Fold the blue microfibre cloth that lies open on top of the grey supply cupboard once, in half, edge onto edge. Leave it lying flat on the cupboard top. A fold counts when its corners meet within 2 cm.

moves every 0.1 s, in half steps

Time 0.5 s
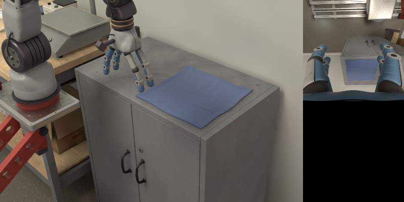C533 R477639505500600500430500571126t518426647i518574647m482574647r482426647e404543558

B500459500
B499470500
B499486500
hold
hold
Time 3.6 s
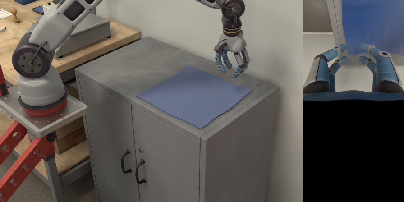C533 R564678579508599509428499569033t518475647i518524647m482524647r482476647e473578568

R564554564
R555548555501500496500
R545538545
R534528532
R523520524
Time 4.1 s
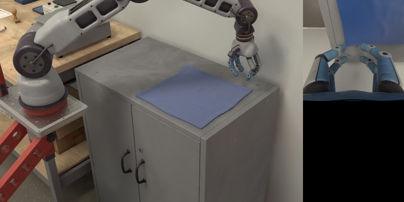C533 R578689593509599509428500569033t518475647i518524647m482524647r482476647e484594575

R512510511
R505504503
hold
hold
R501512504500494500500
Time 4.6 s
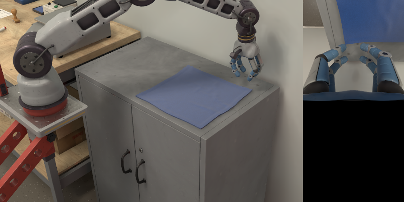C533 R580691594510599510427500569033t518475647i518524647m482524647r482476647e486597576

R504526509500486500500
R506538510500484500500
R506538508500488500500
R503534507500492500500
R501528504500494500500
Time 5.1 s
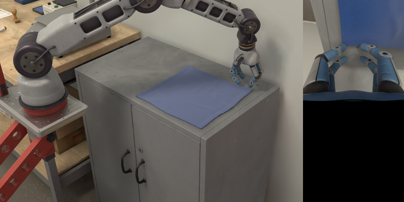C533 R581700597508599511420500560033t518475647i518524647m482524647r482476647e489603577

R500522502
R502522500
R500510500
R500504500
hold
hold
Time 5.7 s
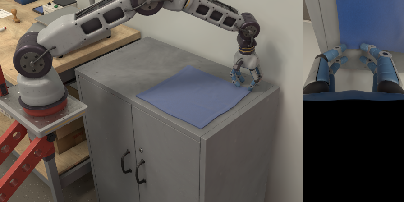C533 R581703597508599511420500560033t518476647i518524646m482524647r482476647e489605577

R500504500
R500508500i500501500
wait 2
Rt500502500i500499501m500498500r500502500
Rt500505500i500496501m500495500r500505500
Rm500495500r500505500
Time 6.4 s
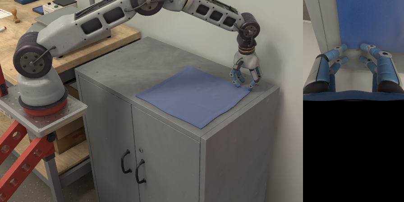C533 R581703597508599511420500560028t518479647i518523647m482521647r482479647e489605577

Rt500505500i500495500m500495500r500505500
Rt500505500i500495500m500495500r500505500
Rt500505500i500495500m500495500r500505500
Rt500505500i500495500m500495500r500505500
Rt500505500i500496500m500495500r500505500
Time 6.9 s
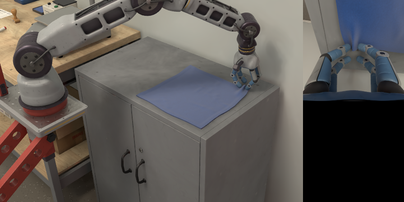C533 R581703597508599511420500560014t518487646i518517646m482514647r482486647e490605577

Rt500504500i500496500m500495500r500505500
Rt500504501i500496501m500495500r500505500
Rt500504501i500496501m500495500r500505500
Rt500505500i500496500m500494500r500506500
Rt500506500i500494500m500494500r500506500
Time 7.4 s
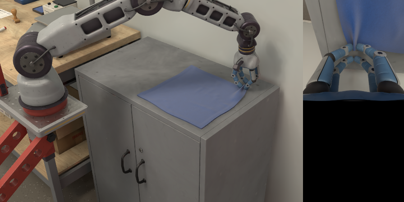C533 R581703597508599511420500560005t518493647i518514647m482507647r482493647e489605577

Rt500506500m500494500r500506500
Rt500502499i500497499m500497499r500503499
Rt500515492i500478490m500478488r500522488
Rt500527483i500462477m500463474r500537474
Rt500534477i500453466m500454462r500546462
Rt500533477m500455463r500545463
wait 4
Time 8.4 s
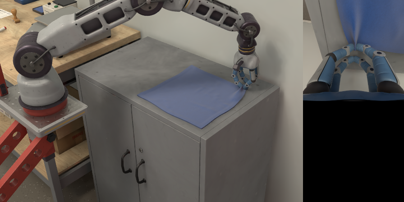C533 R581703597508599511420500560001t518496647i518512647m482504647r482496647e490605577

R503490505
R502472509
R493448505500502502500
R479434491497506503500
R467434474493508505500
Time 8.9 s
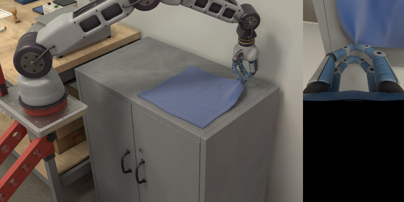C533 R579694597507599510421500561000t518496647i518512647m482504647r482496647e487599577

R456438459492508506500
R452446448492510506500
R450452442492510506500
R450460440492510508500
R449464437490510510500
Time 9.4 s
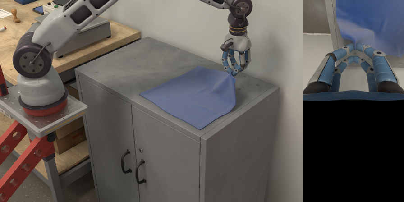C533 R566680583502600502427500568000t518496647i518512647m482504647r482496647e477583572

R447478435489512512500
R446492430492512510500
R450514431492510510500
R453530434492510510500
R464540441492510508500
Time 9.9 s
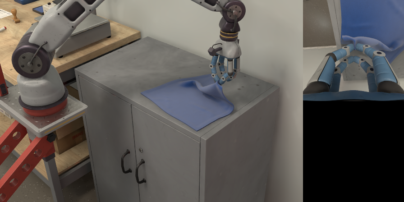C533 R552680564493600494434500575000t518496647i518512647m482504647r482496647e472576565

R473540447492510506500
R483538459494508507500
R489528469497506505500
R493516484
hold
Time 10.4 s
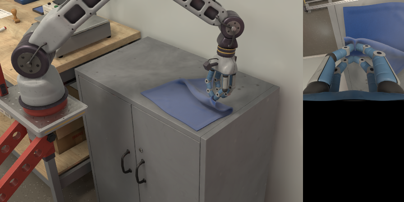C533 R548688554488599491439500579000t518496647i518512647m482504647r482496647e474579561

R500500500
hold
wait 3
R492508490503500495500
R484514480507500489500
R477518474509500488500
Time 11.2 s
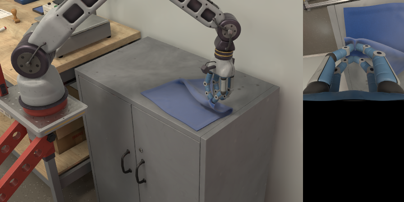C533 R546690552491599493439500579000t518496647i518512647m482504647r482496647e472577560

R477520476511500486500
R479518477511500488500
R482514482508500490500
R490508490
hold
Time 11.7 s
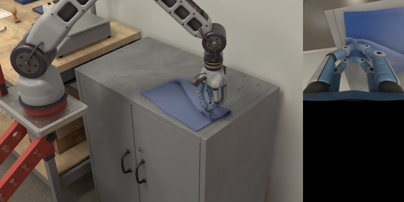C533 R542694547501600501439500579000t518496647i518512647m482504647r482496647e468572555

hold
hold
hold
R490510490501500496500
R480518481503502495500
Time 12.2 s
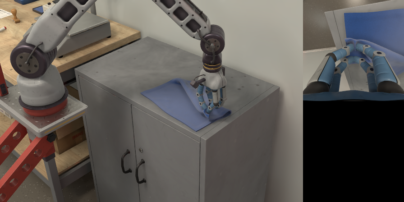C533 R540695546502600502439500579000t518496647i518512647m482504647r482496647e468572554

R478520481506502493500
R485516486i500455467m500456464r500544464
R492508490t500521486i500466479m500468477r500532477
R497504495500500498500t500499496i500491494m500496494r500504494
Rt500482499i500510499m500517499r500483499
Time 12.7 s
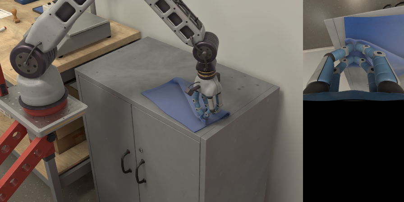C533 R538698543506600504439500579003t518492645i518511645m482506645r482494645e466571551

Rt500481500i500514500m500519500r500481500
Rt501482501i500516502m500517502r500483502
Rt500494501i500507501
hold
Rt500502500i500499500
hold
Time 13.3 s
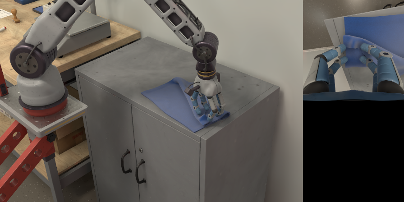C533 R538698543506600504439500579034t518475646i518525646m482524646r482476646e466571551

Rt500501500
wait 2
R501480506500504502500
R503458515500508502500
R508440526498514502500
R512438540497522503500
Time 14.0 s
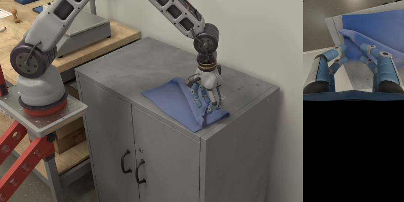C533 R538691546505600503444500583033t518476646i518524646m482524647r482476647e463568554

R516446557499528506500
R520460568499532506500
R520476574499536506500
R520486574499536504500
R522496577499536504500
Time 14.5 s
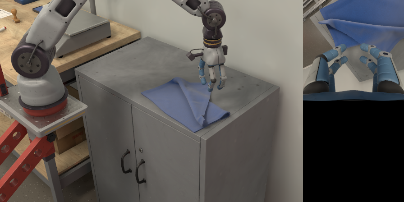C533 R543681564501600500471500596033t518476646i518524646m482524646r482476647e463567563

R521504581500536502500
R521514581502536500500
R521520579502536500500
R522526575500536500500
R519532572500534500500
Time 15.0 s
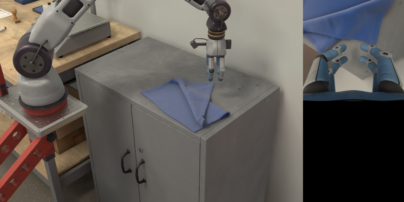C533 R548685585499600500505500600033t518476646i518524646m482524647r482476647e469573574

R517534563500532498500
R518534557502530498500
R512528546502524500500
R507520532500516500500
R504508517500508498500
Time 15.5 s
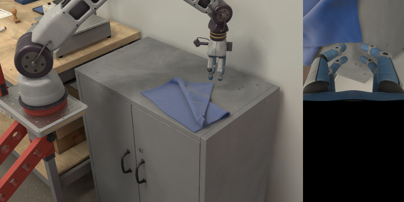C533 R552692599500600500529500596033t518476646i518524646m482524647r482476647e474580581

hold
R500500498
hold
R498504498
R497522495
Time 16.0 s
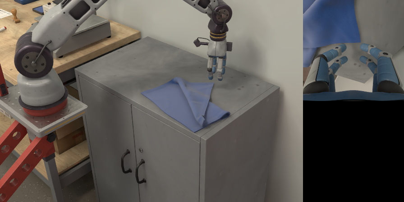C533 R552693599500600500530500595033t518476646i518524646m482524647r482476647e474580582

R496540491
R496546491500498500500
R497540493
R498532498
R500522500
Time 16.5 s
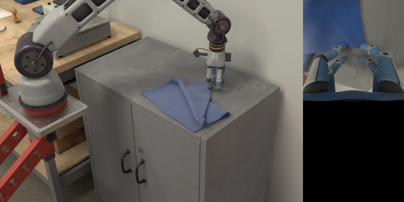C533 R551703598500600500529500596033t518476646i518524646m482524647r482476647e477585581

hold
hold
Rt500501500i500499500m500498500r500502500
R500504500t500504500i500496500m500495500r500505500
hold
Rt500504500i500496500m500495500r500505500
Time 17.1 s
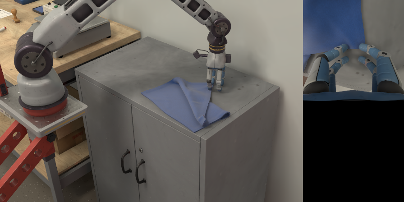C533 R551704598500600500529500596026t518479646i518521646m482520647r482480647e477585581

Rt500504500i500496500m500495500r500505500
Rt500504500m500495500r500505500
Rt500504501i500497501m500495500r500505500
Rt500504501i500497501m500495500r500505500
Rt500504500i500496500m500495500r500505500
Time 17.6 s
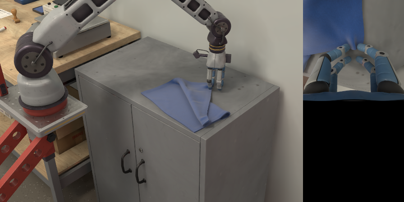C533 R551704598500600500529500596016t518485647i518517647m482513647r482487647e477585581

Rt500505500i500495500m500495500r500505500
Rt500505500i500495500m500495500r500505500
Rt500505500i500496500m500495500r500505500
Rt500505500i500496500m500495500r500505500
Rt500505500i500495500m500495500r500505500
Rt500506500m500494500r500506500
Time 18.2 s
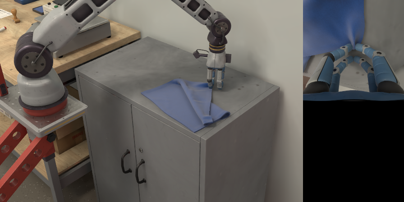C533 R551704598500600500529500596004t518492648i518511647m482506648r482493648e477585581

Rt500501499i500494500m500493499r500507499
Rt500509496i500488495m500487494r500513494
Rt500522488i500471484m500469481r500531481
Rt500533479i500459470m500457465r500543465
Rt500535477i500456466m500455461r500545461
Rt500534477m500455462r500545462
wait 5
R496488501500494500500
R489468502500486500500
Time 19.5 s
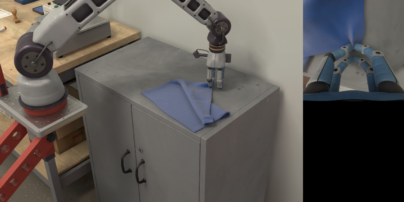C533 R551703598500600500527500596000t518493647i518509646m482504647r482496647e477584581

R479450501500478500500
R469442501500472500500
R459444499500468500500
R451452497500464500500
R448462496498464500500
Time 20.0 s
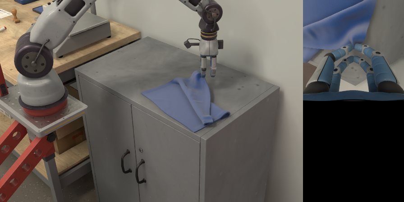C533 R542689597500600501501499600000t519493647i518509646m482504647r482496647e467572580

R443468497498464502500
R441474497500464502500
R441480497500464500500i500457467
R437488498500464500500
R429498498500464502500
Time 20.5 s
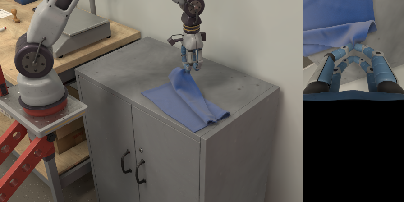C533 R526683596501600500468500595000t519493647i518509646m482504647r482496647e454561579

R423512497500466502500
R421528497500466500500
R427536498500472500500
R434538500500478502500
R451534499500484502500
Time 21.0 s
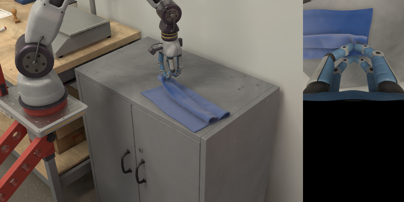C533 R506690595500600500443500582000t519493647i518509646m482504647r482496647e446556578

R465526500500490500500
R482514500
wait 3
R500500500
hold
R498500500
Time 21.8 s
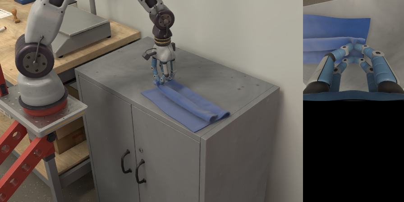C533 R501694595500600500439500579000t519493647i518509646m482504647r482496647e446556579

R491508496
R479520491500504500500
R476524488
R478520489500504500500m500456463r500544463
R485512493t499526483i500465476m500464472r500536472
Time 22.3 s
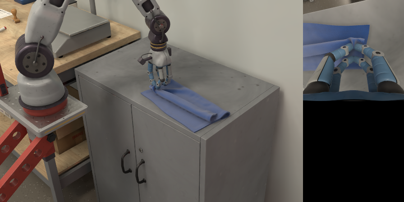C533 R497698593500600500441500581000t519493647i518509646m482504647r482496647e447556579

R494506499t499505494i500488492m500490491r500510491
Rt499487499i500511500m500515499r500485499
Rt499483500i500516501m500520500r500480500
Rt499483501i500519502m500518502r500482502
Rt500492501i500510501
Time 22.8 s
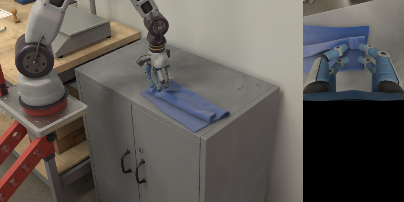C533 R496699593500600500442500581030t518476646i518522646m482521646r482479646e447557579

Rt500499500i500503500
Ri500499500
hold
Rt500501500
hold
